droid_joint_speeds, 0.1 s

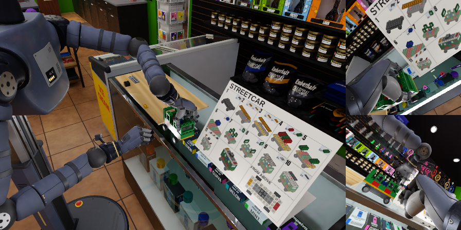R joints -2 35 -51 114 -93 -32 112, 451 -48 73, 78 37 -50, 45 21 87, 0, tips 21 43 81, 18 44 123, 6 43 74, -10 40 66, -22 39 60. L joints 74 11 -90 85 38 -92 104, 587 3 93, 2 -4 -100, -89 -46 0, 39, tips 15 -9 125, 15 -83 126, 6 -45 63, -10 -43 56, -22 -42 51. Torso joints 864. Base. Camera 511 -748 674, 2 82 -58, 100 -3 0

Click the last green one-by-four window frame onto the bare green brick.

[0.00, 0.00, 0.00, 0.00, 0.00, 0.00, 0.00, 1.00, 0.000, 0.000, 0.000, 0.000, 0.000, 0.000, 0.000, 0.000, 0.000, 0.000, 0.000, 0.000, 0.000, 0.000, 0.000, -0.02, 0.00, -0.01, -0.02, -0.02, 0.03, 0.00, 0.75, 0.000, 0.000, 0.000, 0.000, 0.000, 0.000, 0.000, 0.000, 0.000, 0.000, 0.000, 0.000, 0.000, 0.000, 0.000, 0.000, 0.000, 0.000, 0.00]
